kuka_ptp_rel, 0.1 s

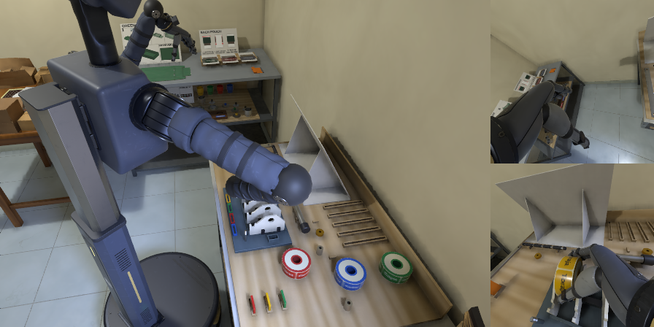R joints 46 73 -110 127 -36 -57 172, 388 -252 100, 44 55 -71, 78 -62 0, 82, tips 14 0 126, 29 95 127, 0 99 128, -14 119 117, -31 111 98. L joints 53 39 -13 115 46 -115 28, 528 295 421, 0 0 -100, -100 0 0, 96, tips 15 12 123, 21 -106 124, 4 -106 125, -13 -107 122, -28 -104 102. Torso joints 786. Base. Camera -305 -808 891, 58 53 -62, 67 -75 -1

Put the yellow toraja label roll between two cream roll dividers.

R: GRIP(67.2)
